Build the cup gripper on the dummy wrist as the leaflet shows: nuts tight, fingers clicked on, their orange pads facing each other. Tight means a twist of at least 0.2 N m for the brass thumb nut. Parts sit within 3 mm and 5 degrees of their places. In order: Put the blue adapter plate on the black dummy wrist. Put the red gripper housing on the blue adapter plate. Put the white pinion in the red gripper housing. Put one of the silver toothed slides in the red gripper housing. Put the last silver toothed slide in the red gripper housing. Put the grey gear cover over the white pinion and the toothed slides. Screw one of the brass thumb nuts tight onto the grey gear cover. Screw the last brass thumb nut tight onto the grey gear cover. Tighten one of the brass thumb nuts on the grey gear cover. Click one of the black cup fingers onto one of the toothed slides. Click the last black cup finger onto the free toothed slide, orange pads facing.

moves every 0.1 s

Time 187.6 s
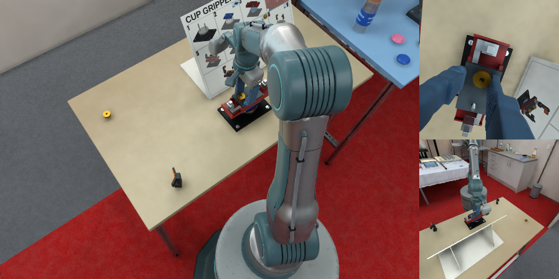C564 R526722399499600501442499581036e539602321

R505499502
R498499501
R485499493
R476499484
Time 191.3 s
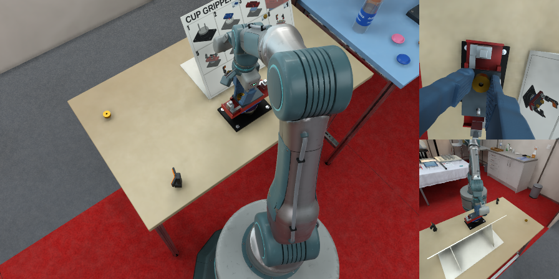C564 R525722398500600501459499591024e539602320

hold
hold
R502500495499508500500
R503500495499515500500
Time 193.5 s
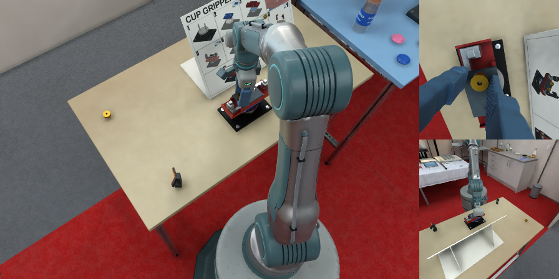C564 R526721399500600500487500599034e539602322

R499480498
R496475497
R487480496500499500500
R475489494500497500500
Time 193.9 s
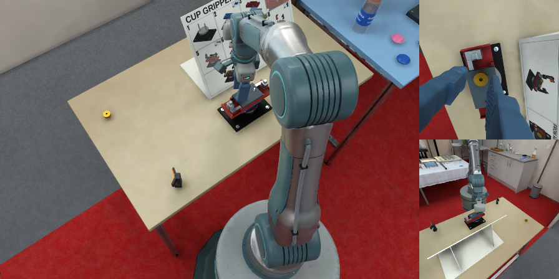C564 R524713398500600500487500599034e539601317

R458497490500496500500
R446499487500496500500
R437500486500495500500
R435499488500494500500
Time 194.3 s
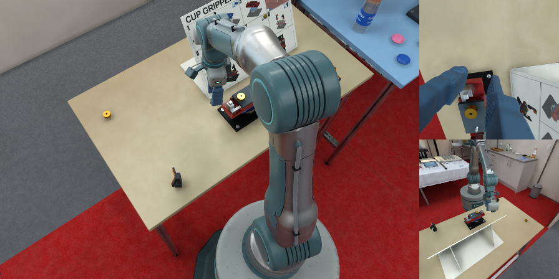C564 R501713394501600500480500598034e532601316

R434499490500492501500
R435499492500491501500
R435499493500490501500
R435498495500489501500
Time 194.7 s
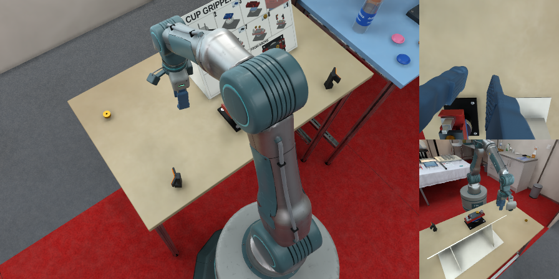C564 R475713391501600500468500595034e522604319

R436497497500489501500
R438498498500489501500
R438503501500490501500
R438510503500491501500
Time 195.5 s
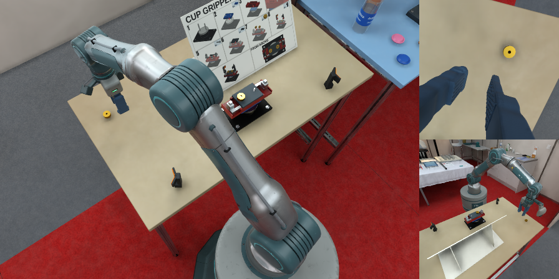C564 R425727394502600500446501584034e491626332

R456536506500496502500
R466531506501497502500
R478522505
R487513503501499501500
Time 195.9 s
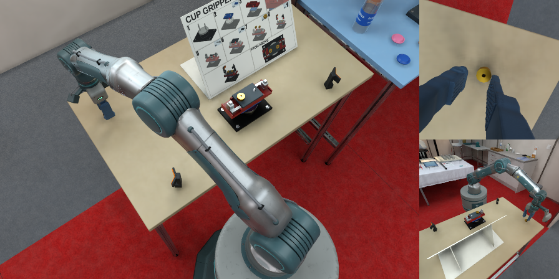C564 R412738396501600500444501583034e480641337

R495505501
hold
R501499500500500501500
hold
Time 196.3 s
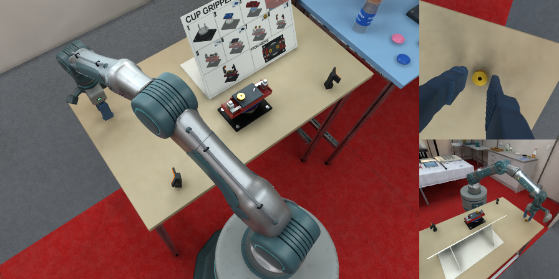C564 R411739396501600500443500582034e479643337

hold
R502502500
R503506500500499501500
R503508499
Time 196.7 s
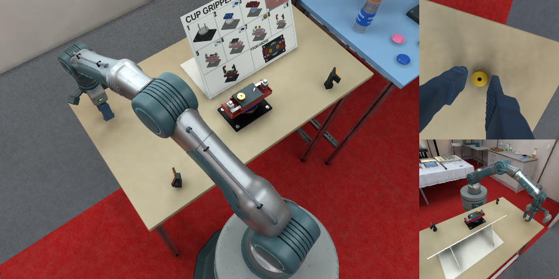C564 R411741396500600500442500582034e479643338

R502508498
R501508498
R501509499
R500506500
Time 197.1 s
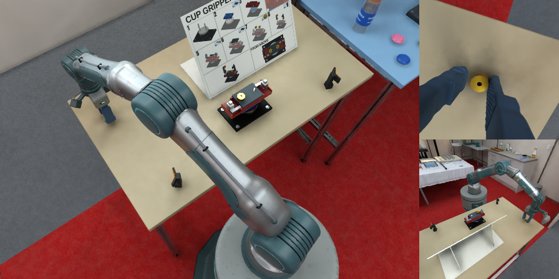C564 R411745396500600500442500582034e479644338

R500503500
R500500499
R501500498500500500467
R502499498
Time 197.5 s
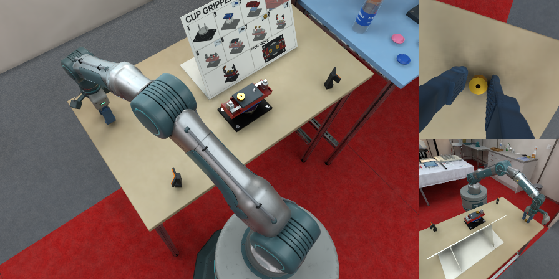C564 R410746396500600500442500582033e478645338

hold
R502499498
hold
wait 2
R503494499500499500500
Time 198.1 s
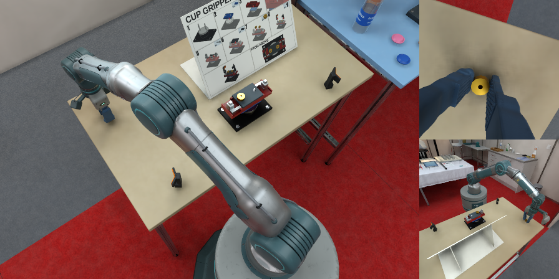C564 R411746396500600500442500582024e478645338

R507487500500496500500
R517473501500488500500
R529461501500480500500
R544452502500475500500
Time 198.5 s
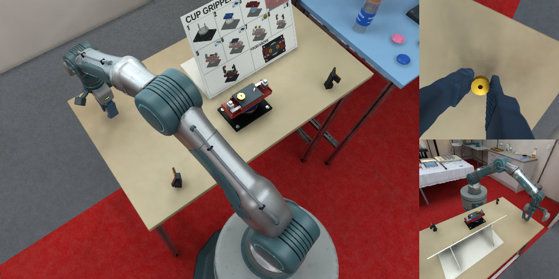C564 R415740396500600500434500575024e483637337

R555450504500475500500
R564451505500481500500
R568456505500488499500
R570469505500494499500
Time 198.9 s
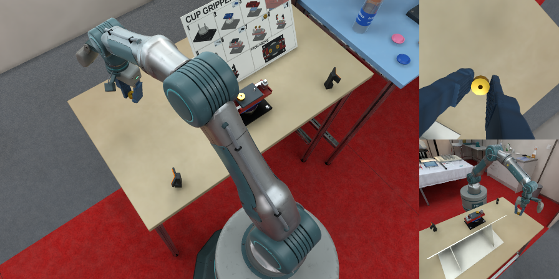C564 R437721397499600501414499552024e500619331

R570483506
R568493506
R566495505
R565497504
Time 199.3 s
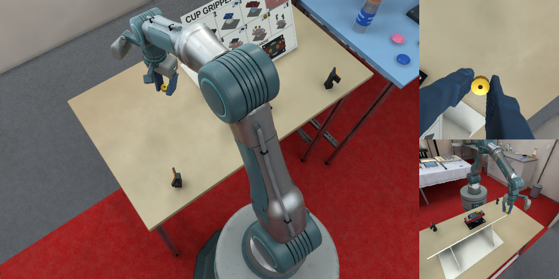C564 R467715400499600501412499548024e515610327

R565497504
R566498505
R566499506
R568500506
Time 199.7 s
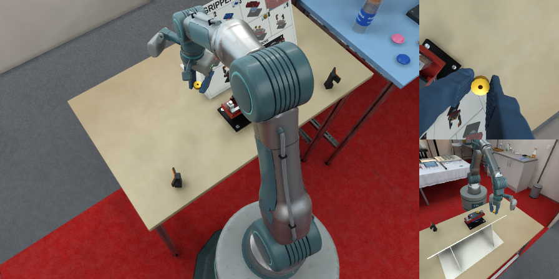C564 R492714402499600501413499548024e527605324

R569500505
R567499504
R562500503
R554500502
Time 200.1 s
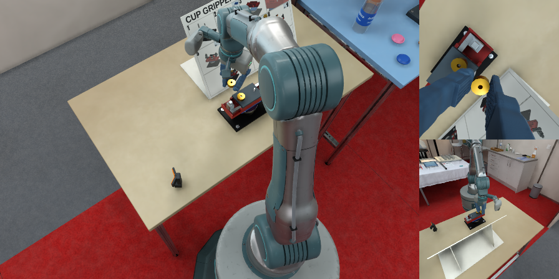C564 R518714404499600501413498548024e537603322

R547501500
R536504499
R525506499
R513508500
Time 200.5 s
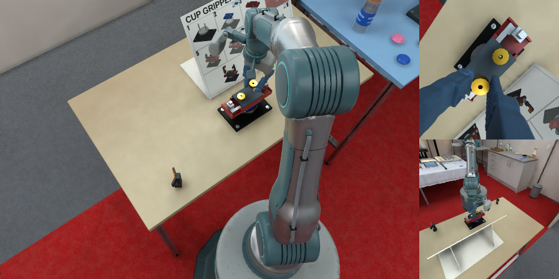C564 R533716404499600500413499549024e542602322

R506507500
R501504500
hold
hold
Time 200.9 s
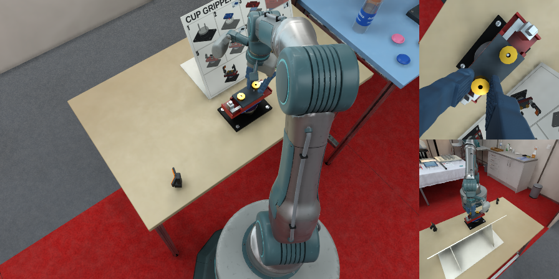C564 R535719404500600500413500549024e542603324

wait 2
R500499499
R500500499
R499501500501500501500
R499502500
R499503499
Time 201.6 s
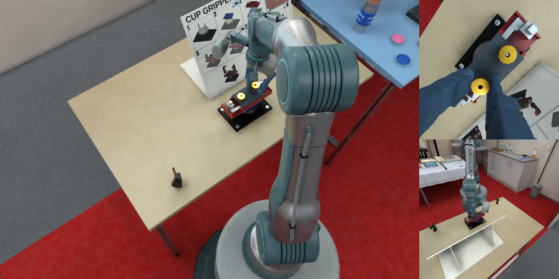C564 R535719405499600501413498549024e542603324

R500504499
R500504499
R500504499
R500502499
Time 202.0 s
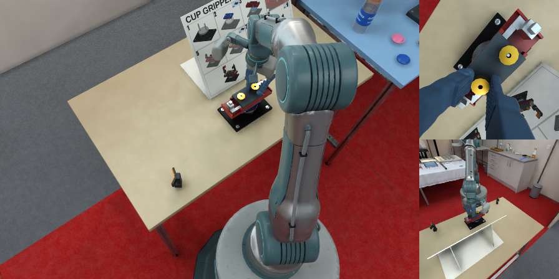C564 R535721405499600501413498549024e542604325

hold
R501499499
hold
hold
R501499500500508500500
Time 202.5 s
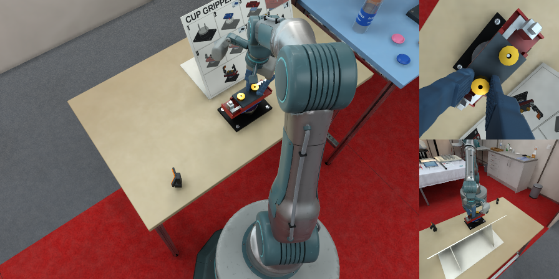C564 R535722405499600501413498549024e542604325

R501499500500516500500
R502499501500521500500
R502499501500521500500
R502500501500521499500
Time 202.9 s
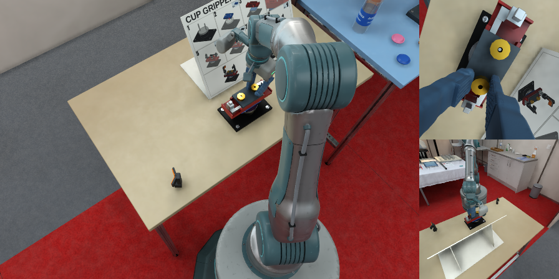C564 R535722405499600501430498571024e542604325

R502500500501520499515
R502500500501513500504
R501499499500505500500
R502498497498501500500
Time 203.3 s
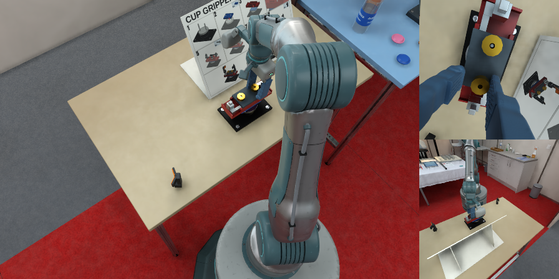C564 R536722406499600502442498581031e542604326

R504497497498500499500
R511497501
R517498506
R511498510499499500500
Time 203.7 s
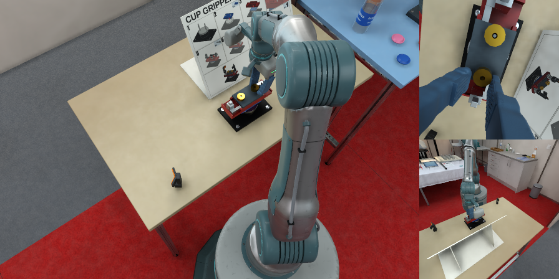C564 R539722408500600501442500581029e543605327

R499498508
R480498496
R470500483
R478500478
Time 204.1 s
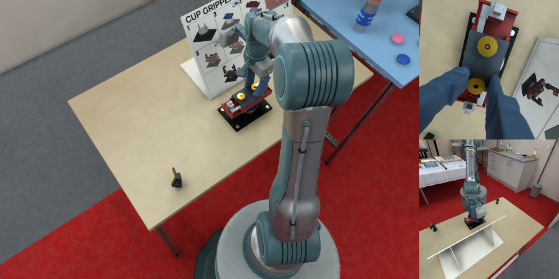C564 R533722405500600499441501581031e541605327

R497500485
R520500501
R530500515
R523500518
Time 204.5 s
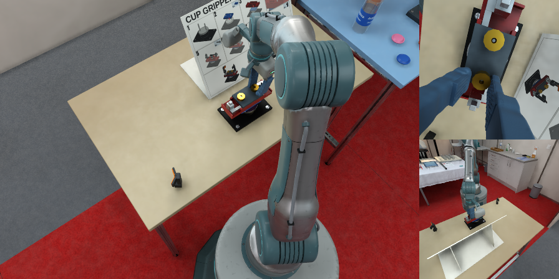C564 R537722407500600500441500581029e543605327

R504500513
R482499497
R471498482
R478497477
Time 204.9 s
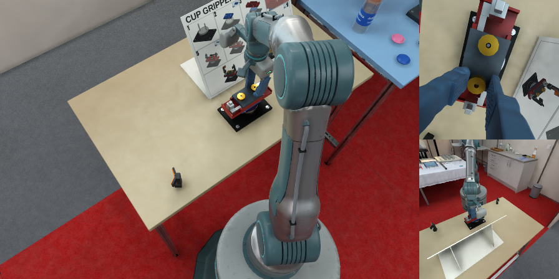C564 R533722405501600499441501581030e541605328

R495497484
R517498502
R528498517
R522498520
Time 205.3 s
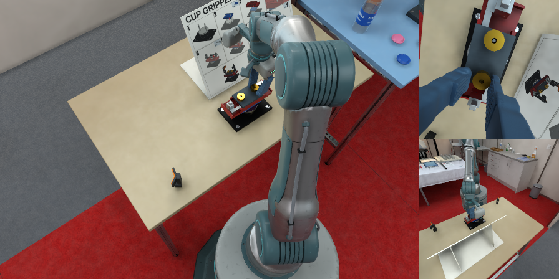C564 R539722408500600500441500581029e542605327

R504498514
R481498497
R470499482
R476499476
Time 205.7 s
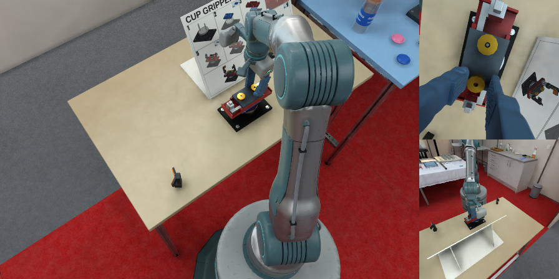C564 R533722405500600499441501581031e541605328

R495498483
R518498502
R528498517
R521499519
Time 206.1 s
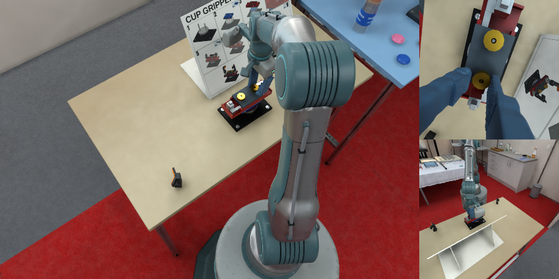C564 R539721408500600500441500581029e543605327

R503500513
R481499497
R472498483
R479497478501501500500
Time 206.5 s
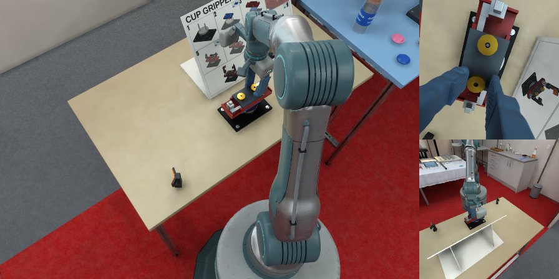C564 R533722406500600499441501581031e541605328

R496498483
R510499496
R514500506
R513500505
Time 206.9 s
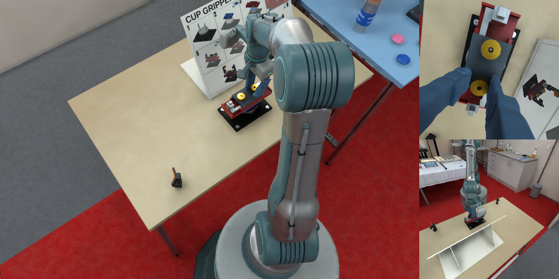C564 R535721406500600500441500581029e542604326

hold
hold
hold
R508499501
R512498504
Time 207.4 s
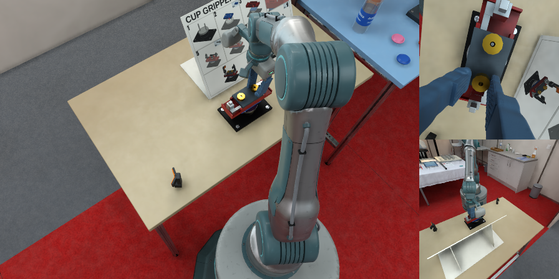C564 R536721406500600500442500581029e542604326

R508499508
R496499508
R482499498
R474499486
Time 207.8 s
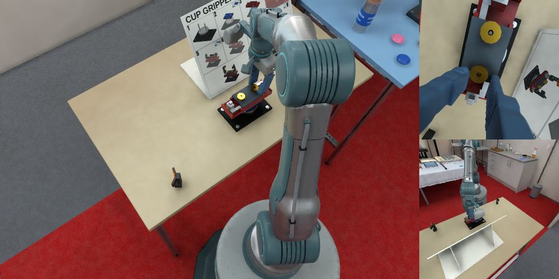C564 R537721409500600499442501581032e542606329

R482499481
R498498485
R517498499
R526498512
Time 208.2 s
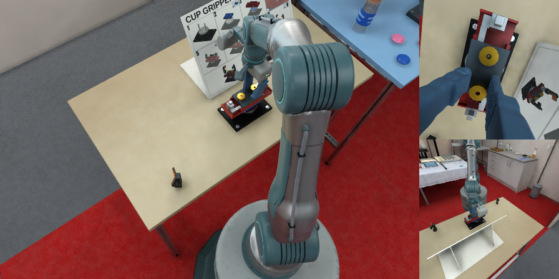C564 R534721404500600500441500581029e541604325

R520498516
R504499512
R484499499
R474500486
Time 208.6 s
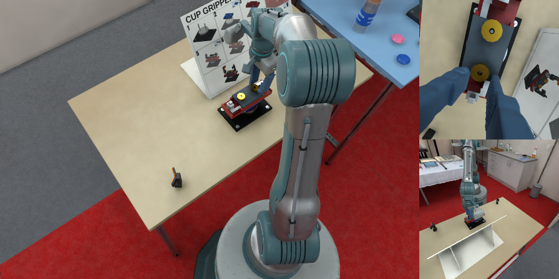C564 R537721409500600499442500581030e542606329

R480502479
R496506482
R517505498
R527499513
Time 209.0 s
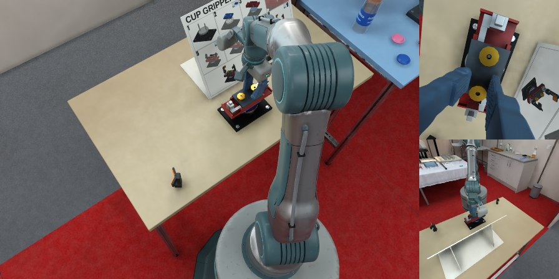C564 R533722404500600500441500581029e541604325

R520498517
R503498512
R482498499
R472499486
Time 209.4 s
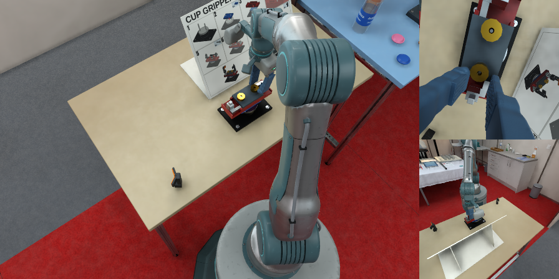C564 R538722409500600499442500581031e542606329

R479497480
R497497484
R518497499
R527499512
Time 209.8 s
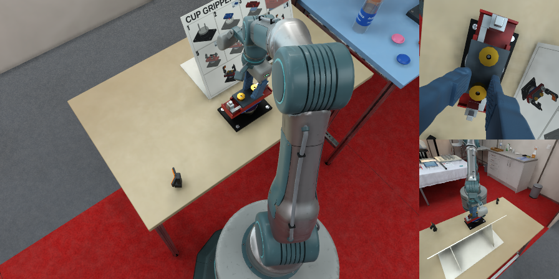C564 R533721404500600500442500581029e541604325

R520499516
R503498511
R483498498
R473499485
